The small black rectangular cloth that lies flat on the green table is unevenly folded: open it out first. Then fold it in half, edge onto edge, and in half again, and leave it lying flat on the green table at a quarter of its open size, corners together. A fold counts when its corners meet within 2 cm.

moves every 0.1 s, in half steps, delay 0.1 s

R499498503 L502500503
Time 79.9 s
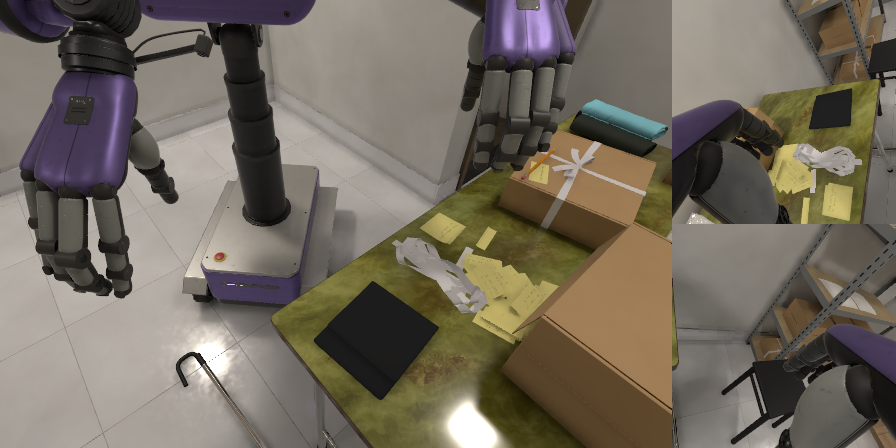C545 R425610354500600500492500400168t526482716i537682718m507683719r478684713l451681680e310517419 L568588403500600500508500600168t526518716i537318718m507317719r478316713l451319680e633580520

L494498494500502500500
L487498482500506500500
L475496461500508500500
L464496442498512501500
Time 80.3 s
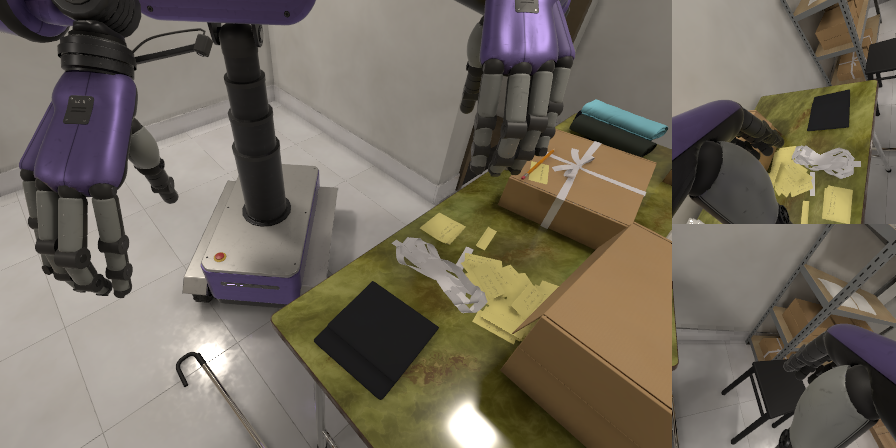C545 R425610354500600500492500400168t526482716i537682718m507683719r478684713l451681680e309517419 L566589400501600501511499599168t526519716i537318718m507317719r478316713l451319680e634577519

L460496436497514502500
L466496446494512501500
L473494458490512503500
L474496464488514507500
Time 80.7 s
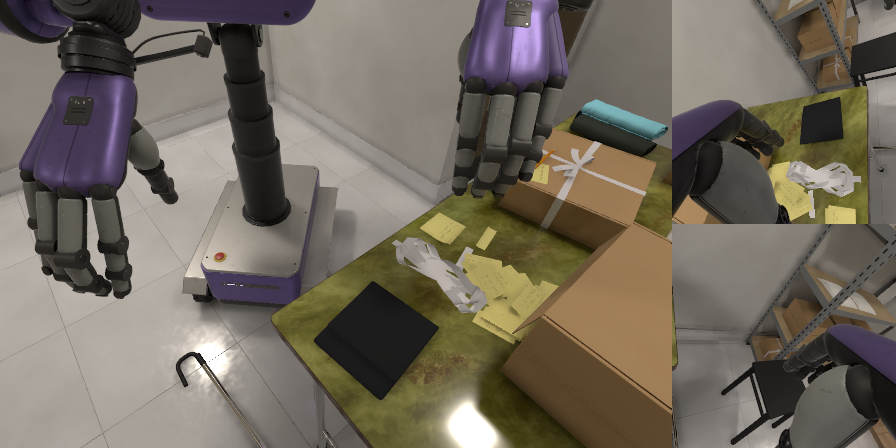C545 R425610354500600500492500400168t526482716i537682718m507683719r478684713l451681680e309517419 L558589387504600506521494598168t526519716i537318718m507317719r478316713l451319680e641550508

L479498468489510509500
L487498473490506506500
L491496477490504506500e495414487
L488496479
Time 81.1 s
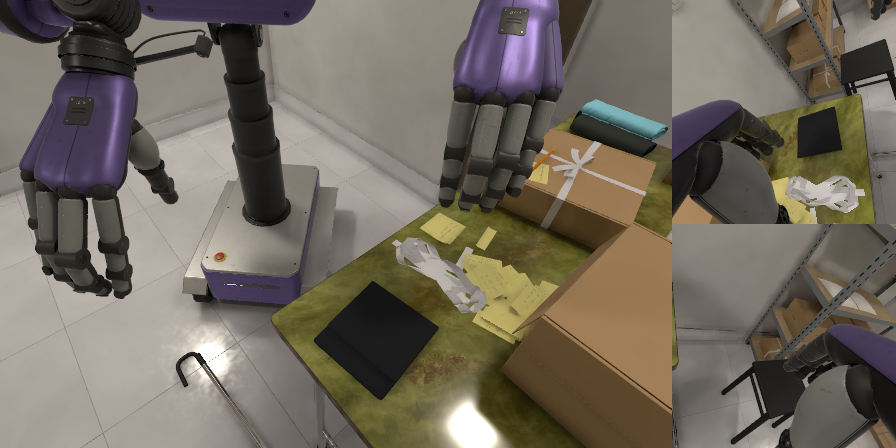C545 R425610354500600500492500400168t526482716i537682718m507683719r478684713l451681680e310517419 L554589380503600504529495596168t526519716i537318718m507317719r478316713l451319680e642526505

L486498476492504507500
L482496473493506504500
L479494473493506504500e474402460
L476496463493506504500e465402444
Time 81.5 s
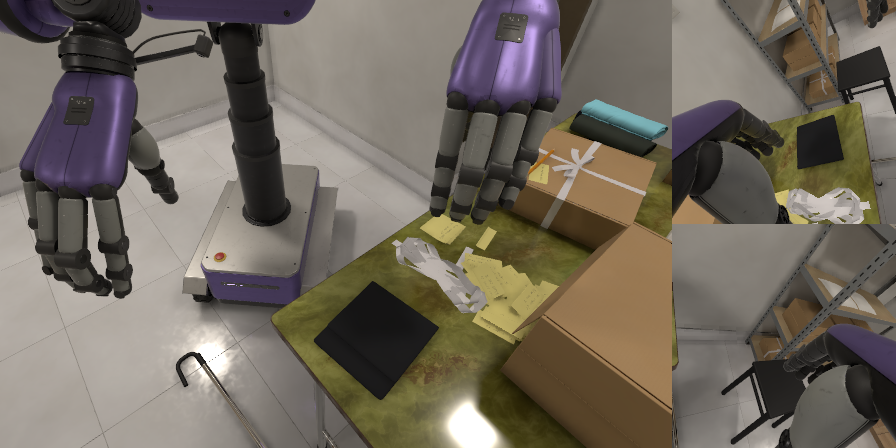C545 R425610354500600500492500400168t526482716i537682718m507683719r478684713l451681680e310516419 L550589374502600503534496594168t526519716i537318718m507317719r478316713l451319680e639509501

L471498450493510504500e456404429
L463498441493514504500
L459498434493516504500
L457498428491516505500
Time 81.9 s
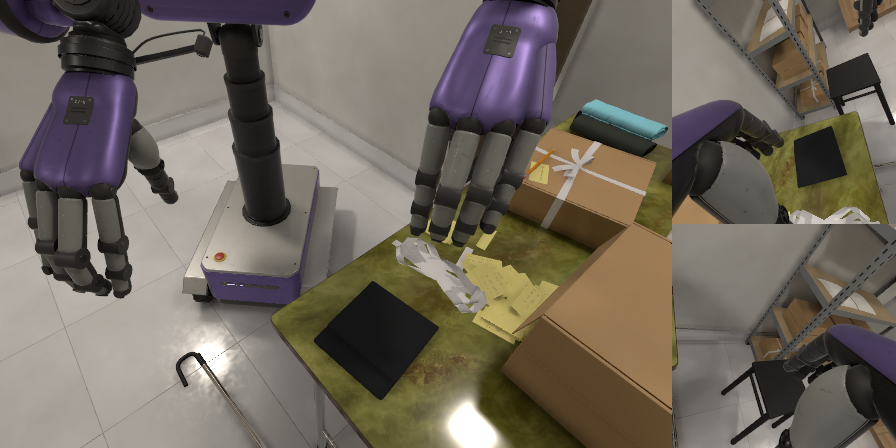C545 R424610354500600500492500400168t526482716i537682718m507683719r478684713l451681680e309517419 L543589362502600504543495590168t526519716i537318718m507317719r478316713l451319680e631489489

L453510423490516506500e440464398
L452526422490516506500e428462394
L455544424490514506500e431482394
L460562433490510506500e446518400
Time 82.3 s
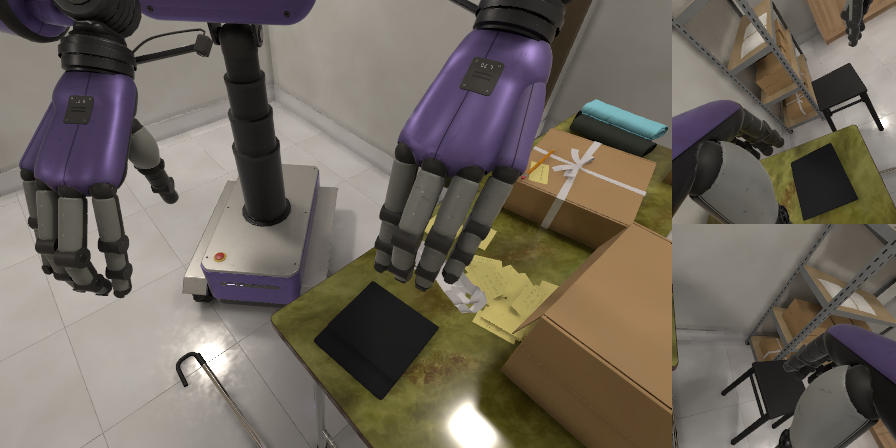C545 R425610354500600500492500400168t526482716i537682718m507683719r478684713l451681680e309517419 L533593345503600505556495583168t526519716i537318718m507317719r478316713l451319680e618478470

L468580442490508506500e460546408
L471588447490508506500e463558413
L473582453489508504500e462556420
L473572458489508504500e467562429
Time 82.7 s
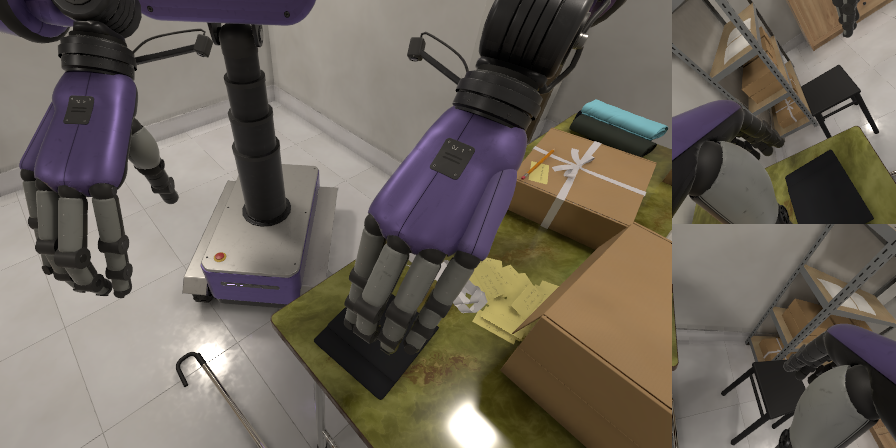C545 R425610354500600500492500400168t526482716i537682718m507683719r478684713l451681680e309517419 L525610332502600505564495577168t526519716i537318718m507317719r478316713l451319680e608483451

L479554468489506504500e475560443
L487536482491502505500e483548459
L493518492493500504500
L496504498
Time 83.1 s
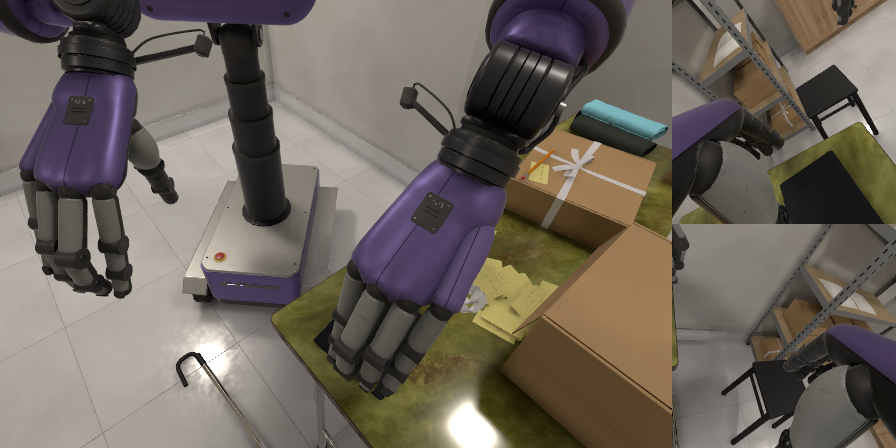C545 R425610354500600500492500400168t526482716i537682718m507683719r478684713l451681680e309517419 L522621326501600503567497574168t526519716i537318718m507317719r478316713l451319680e604492442

hold
hold
hold
hold
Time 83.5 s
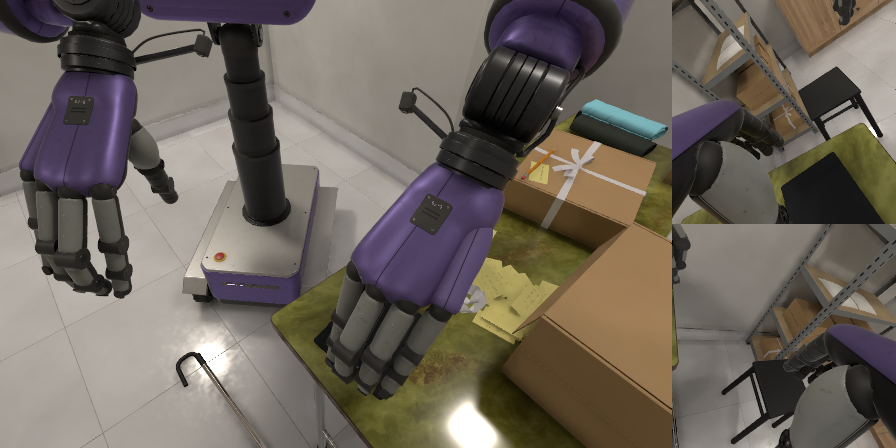C545 R425610354500600500492500400168t526482716i537682718m507683719r478684713l451681680e309517419 L521622325500600500567500574168t526519716i537318718m507317719r478316713l451319680e604492442

L500496504
L500494504
hold
hold
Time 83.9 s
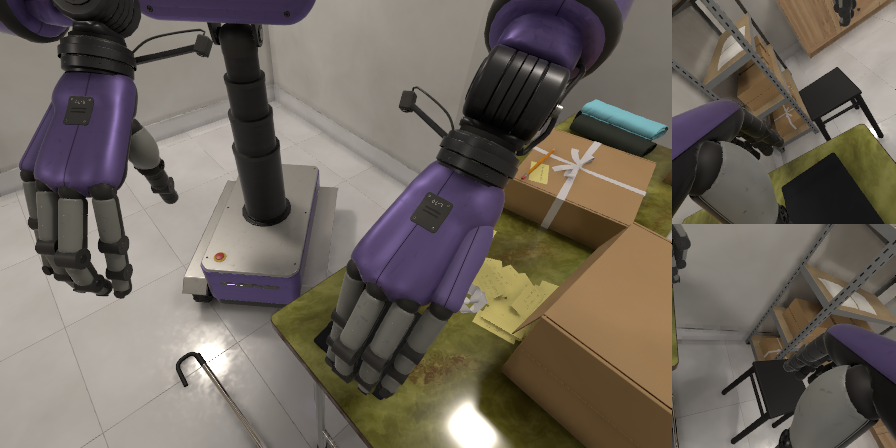C545 R425610354500600500492500400168t526482716i537682718m507683719r478684713l451681680e309517419 L521621326500600500567500574168t526519716i537318718m507317719r478316713l451319680e604492442

hold
hold
L500498504i498500500m500512500r500503500
Li495500500m500545491r500534500l501514507
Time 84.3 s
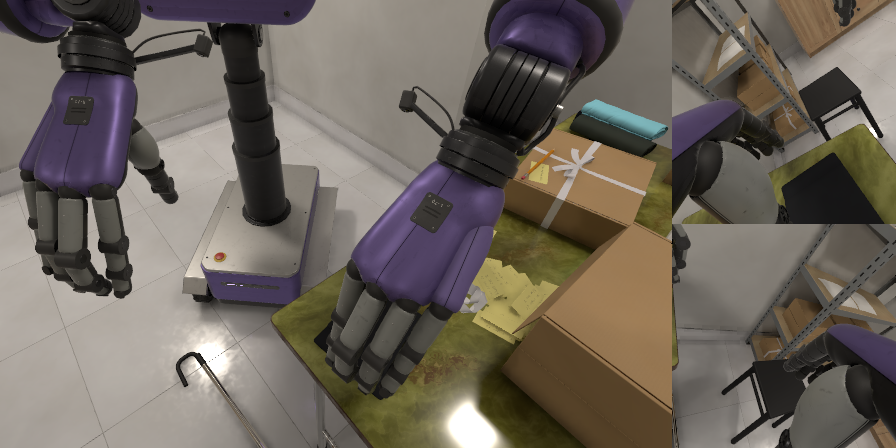C545 R425610354500600500492500400168t526482716i537682718m507683719r478684713l451681680e309517419 L521621326500600500567500574168t526519716i537318718m507317719r478316713l451319680e604492442

Li492500499m501587458r501589476l506562509
Li492500499m503589421r504606424l512605475
Lm504553431r503570409l510591430
Lm502517462r502523439l506544419
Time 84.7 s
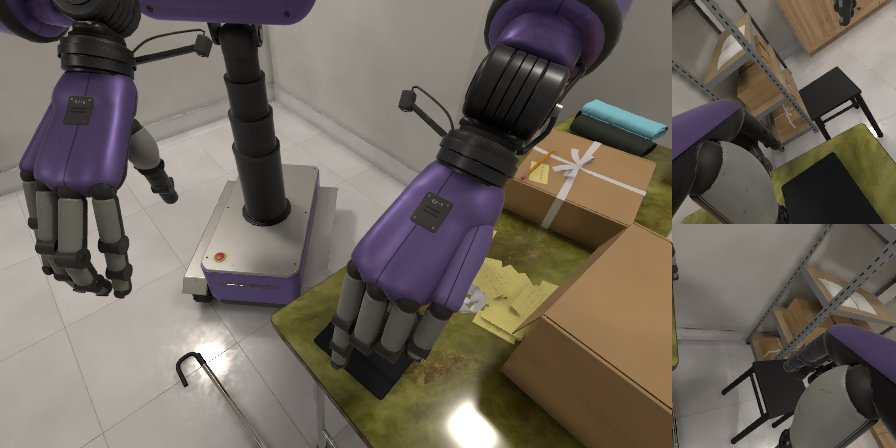C545 R425610354500600500492500400168t526482716i537682718m507683719r478684713l451681680e309517419 L521621326500600501567499574125t526519716i528318717m509417657r481424661l460411674e604492442

Lm501504488r501501481l500507451
Lm500501491r501500496l501500487
Lt501493502i506502501r501498494l501499495
Lt502498500i506505502l501499497
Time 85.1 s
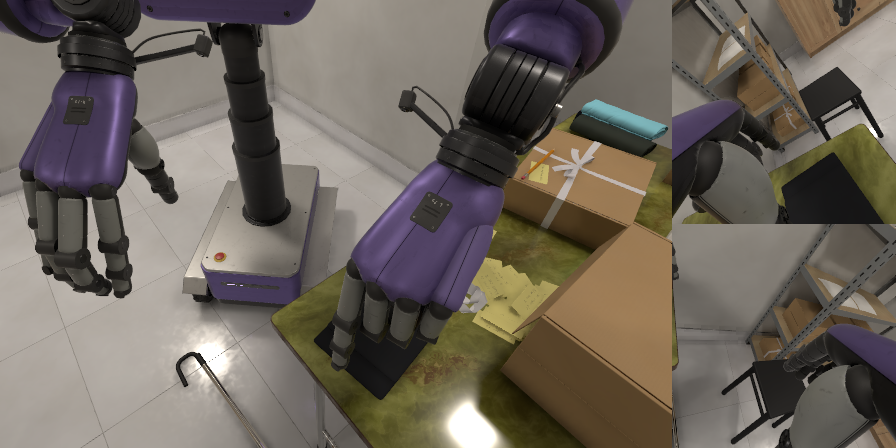C545 R425610354500600500492500400168t526482716i537682718m507683719r478684713l451681680e309517419 L521621326500600500567500574121t526519716i527318717m511424632r482431621l462433608e604492442

Lt504478505i506512504
Lt504472505i506512503
Lt503472504i505512503
Lt503476502i505512503
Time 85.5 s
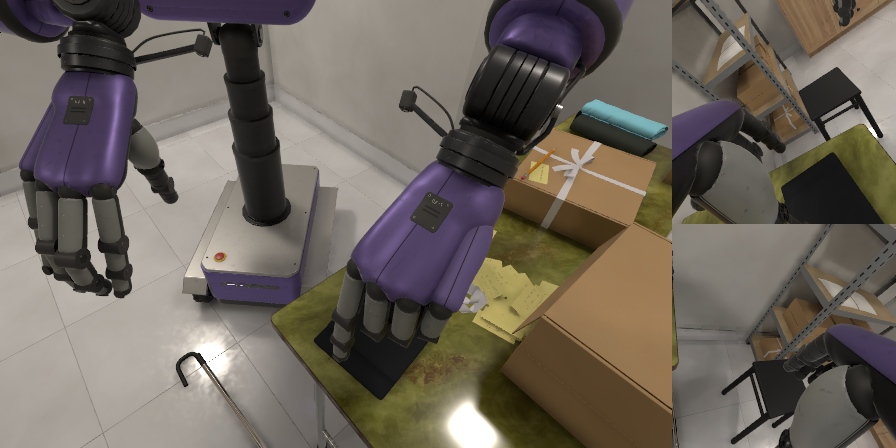C545 R425610354500600500492500400168t526482716i537682718m507683719r478684713l451681680e309517419 L521621326500600500567500574089t531493722i536331721m510424630r483429617l463432605e604492442

Lt502482500i502512502
Lt502485500i501512502
Lt501491499i499512501
Lt501493499i499512501
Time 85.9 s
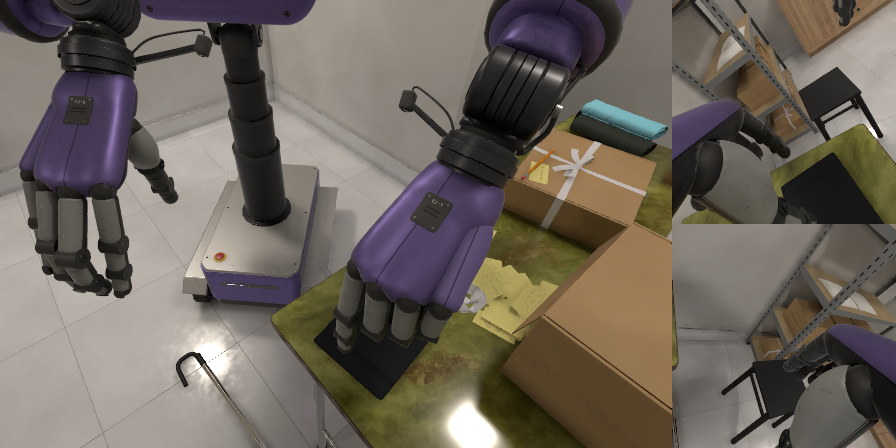C545 R425610354500600500492500400168t526482716i537682718m507683719r478684713l451681680e309517419 L521621326500600500567500574059t533471722i539346724m510424630r483429617l463432605e604492442

Lt501494499i500512501
Lt501493499i500512500
Lt501493499i500512500
Lt501493498i499509499
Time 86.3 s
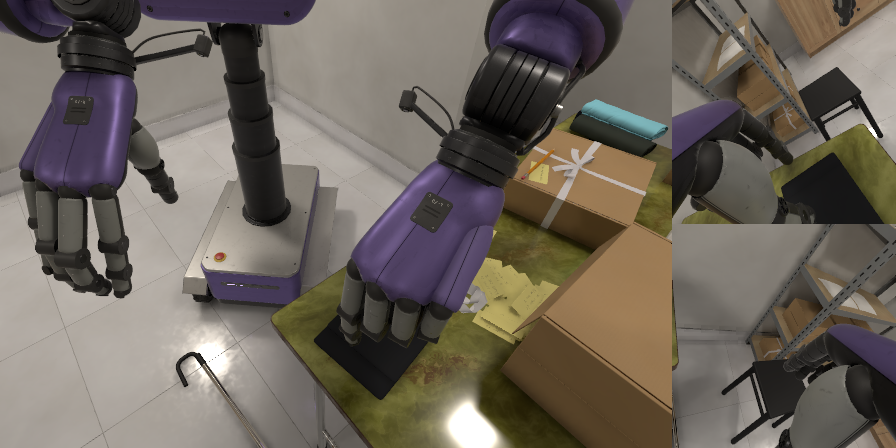C545 R425610354500600500492500400168t526482716i537682718m507683719r478684713l451681680e309517419 L521621326500600500567500574043t535462721i538362725m510424630r483429617l463432605e604492442

L499504503t500494498i499508499
L500514504t500494498i499505499
L500530507i499506499
L499542505i500505499
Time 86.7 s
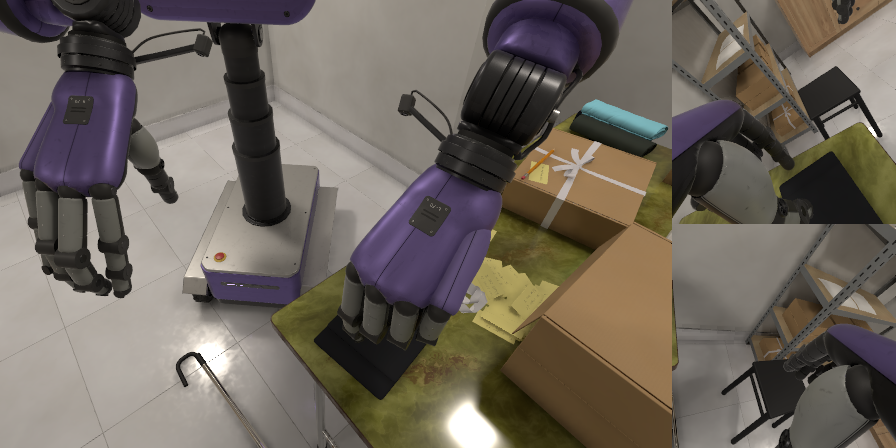C545 R425610354500600500492500400168t526482716i537682718m507683719r478684713l451681680e309517419 L521624326500600501567499574030t535454718i537372724m510424630r483429617l463432605e604492441

L500548504i500504499
L500550504i500504499
L500538504i500504499
L500526504
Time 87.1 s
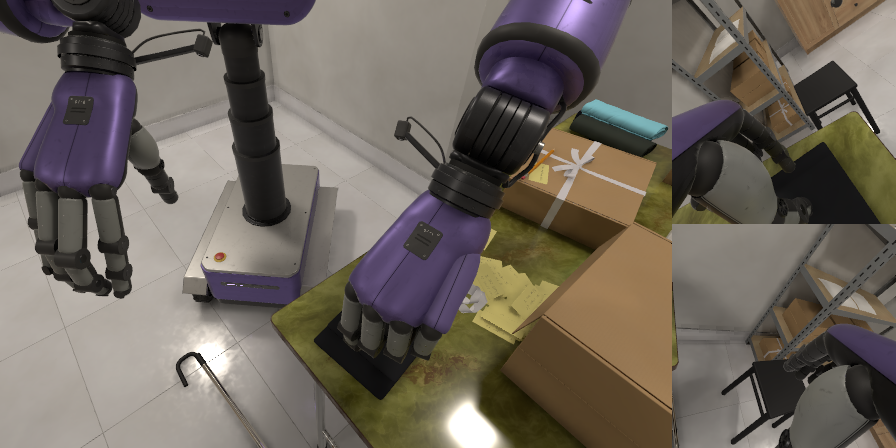C545 R425610354500600500492500400168t526482716i537682718m507683719r478684713l451681680e309517419 L521635326500600501567499574026t535453718i537378723m510424630r483429617l463432605e603497438

L499510503i500503499
hold
Li500502499
Li500502499
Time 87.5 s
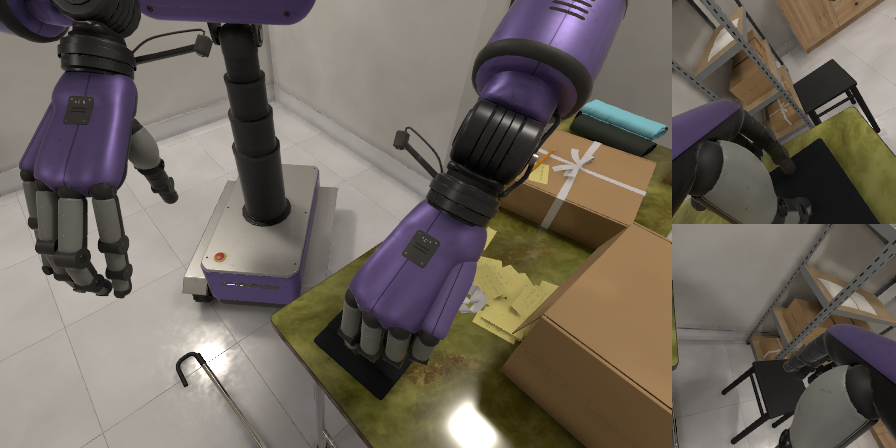C545 R425610354500600500492500400168t526482716i537682718m507683719r478684713l451681680e309517419 L521637326500600501567500574024t535453718i537381721m510424630r483429617l463432605e602499437

Li500502499
L499502503i500503499
L499506503i500502499
L499508503
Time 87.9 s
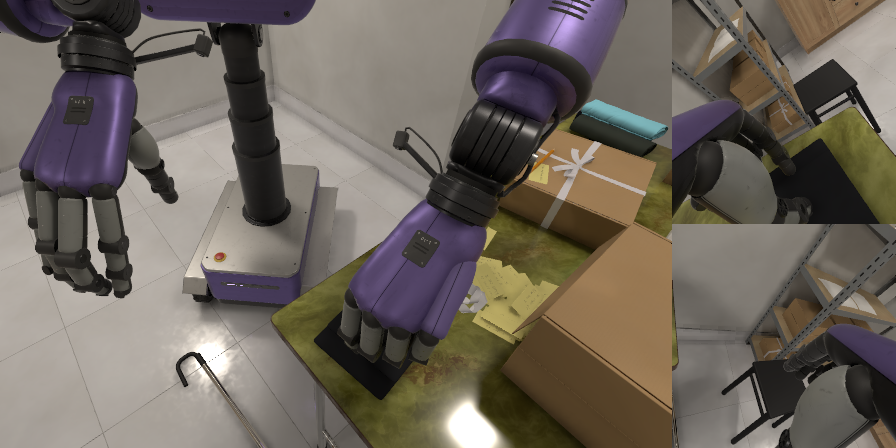C545 R425610354500600500492500400168t526482716i537682718m507683719r478684713l451681680e309517419 L521638326500600501567500574022t535453718i537384720m510424630r483429617l463432605e602499437

L499508503
L500508504
L500508504
L499508503
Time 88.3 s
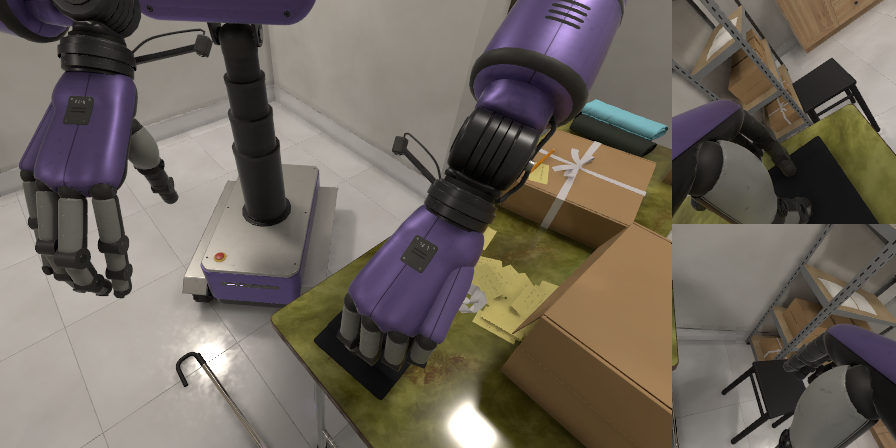C545 R425610354500600500492500400168t526482716i537682718m507683719r478684713l451681680e309517419 L521640326500600501567499574022t535453718i537385719m510424630r483429617l463432605e602500437

L499508503
L500510504
L500498504
hold
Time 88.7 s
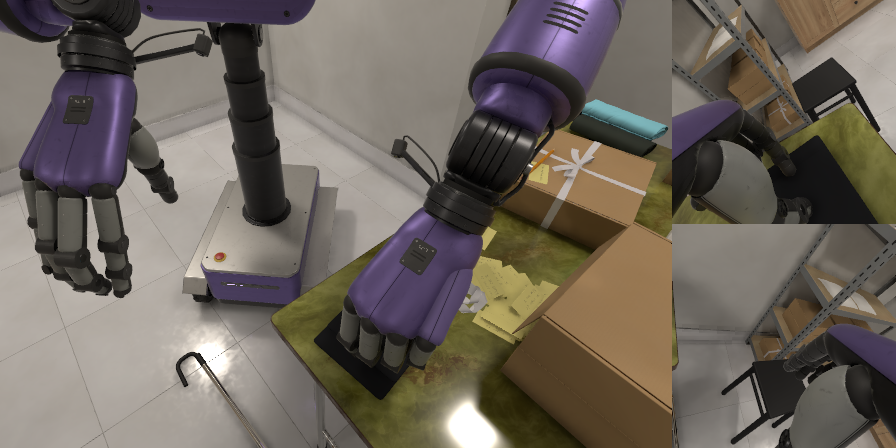C545 R425610354500600500492500400168t526482716i537682718m507683719r478684713l451681680e309517419 L521641326500600501567499574022t535453718i537386719m510424630r483429617l463432605e602501436

hold
hold
hold
R499498503
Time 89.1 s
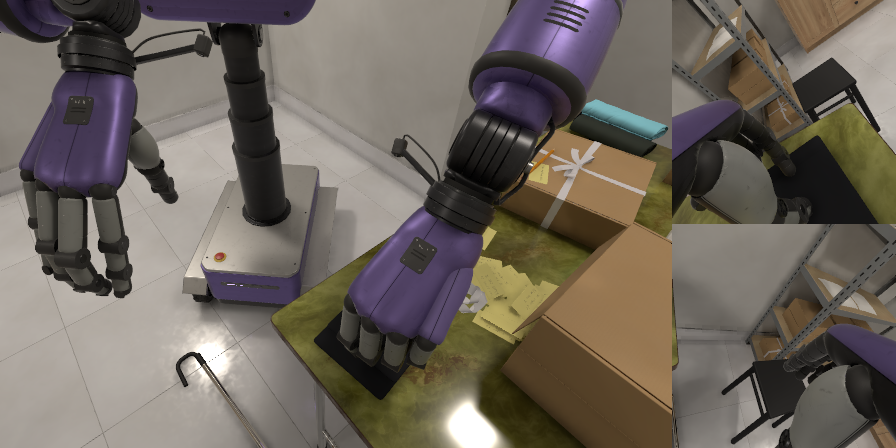C545 R425610354500600500492500400168t526482716i537682718m507683719r478684713l451681680e309517419 L521641326500600500567500574022t535453718i537386719m510424630r483429617l463432605e602500436

hold
L500506504
L500510504
hold
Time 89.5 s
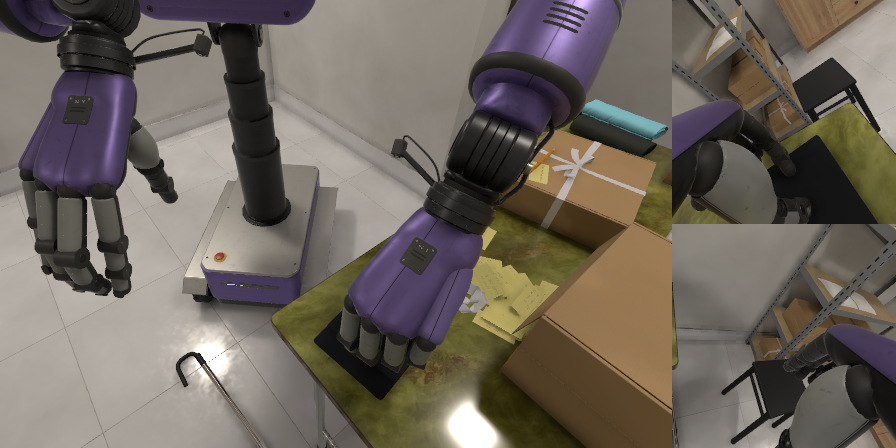C545 R424610354500600500492500400168t526482716i537682718m507683719r478684713l451681680e309517419 L521641326500600500567500574022t535453718i537386719m510424630r483429617l463432605e602501436

hold
Lt501493500i500505500
Lt501487500i501511497
Lt501487500i501511497
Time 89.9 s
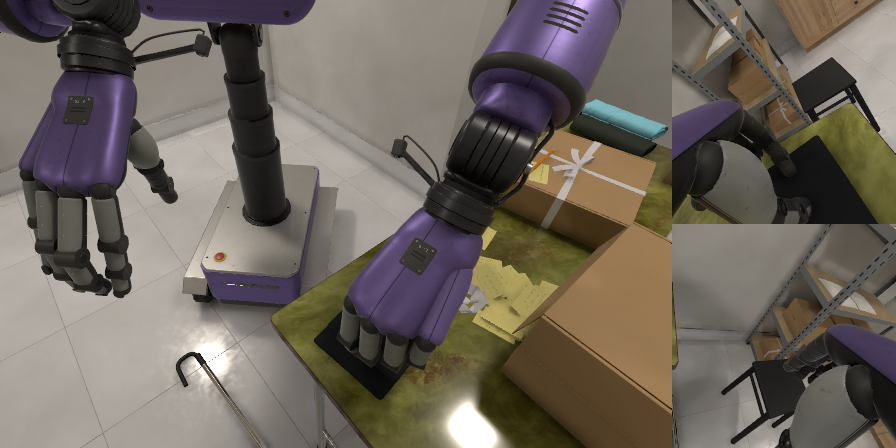C545 R424610354500600500492500400168t526482716i537682718m507683719r478684713l451681680e309517419 L521641326500600501567500574018t536450718i537388719m510424630r483429617l463432605e602501436

L502508503t501485499i501511497
Lt502483497i500511496
Lt502482496i499511496
Lt502484496i499511496
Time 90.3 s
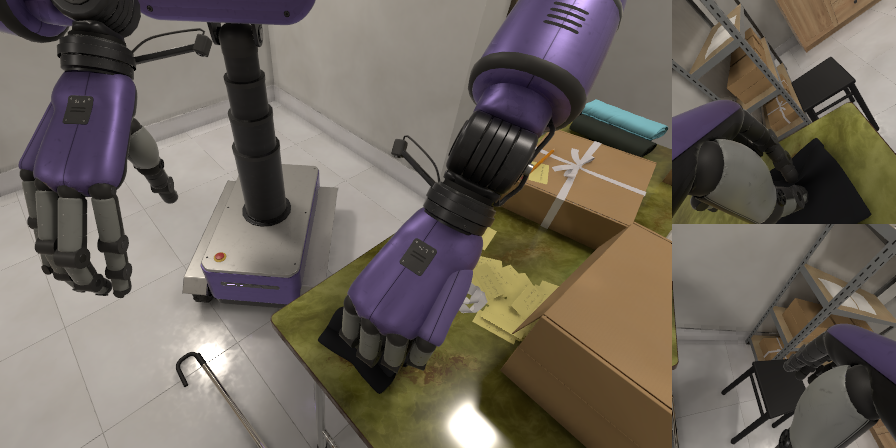C545 R424610354500600500492500400168t526482716i537682718m507683719r478684713l451681680e309517419 L521641326500600501567499574000t537433717i538402715m510424630r483429617l463432605e602501436

Li499511496
Li499511496
hold
hold
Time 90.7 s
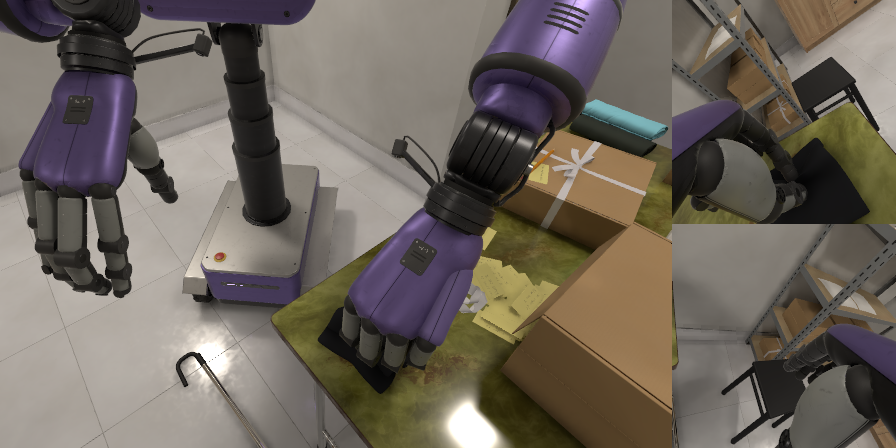C545 R424610354500600500492500400168t526482716i537682718m507683719r478684713l451681680e309517419 L521641326500600501567499574000t537431717i538401716m510424630r483429617l463432605e602501436

L501496506
L505482509
L510456513497500499500i499511496
L512428516
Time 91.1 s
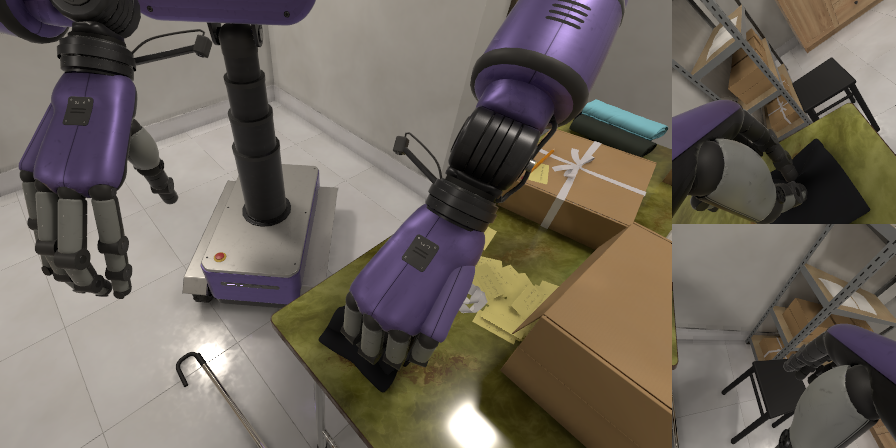C545 R424610354500600500492500400168t526482716i537682718m507683719r478684713l451681680e309517419 L522639327500600501567500574000t537431717i538401716m510424630r483429617l463432605e602500437

L517406520498498501500
L520400526502492499500
L523398528503482498500e508458530
L523398528503474498500e515472533
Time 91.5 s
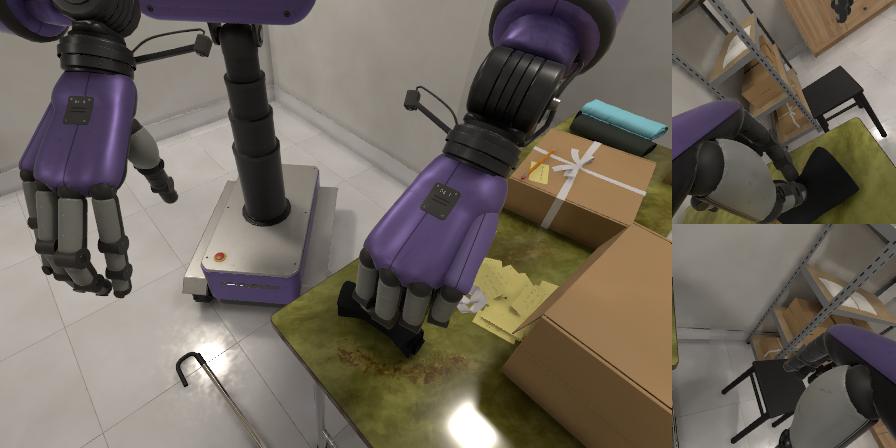C545 R425610354500600500492500400168t526482716i537682718m507683719r478684713l451681680e309516419 L525620332499600498564503577000t537431717i538401716m510424630r483429617l463432605e608491447

L522398529505470497500e518488531
L517402529505470497500e506478522
L506414526505468497500e482456506
L494428525507466496500e463444489
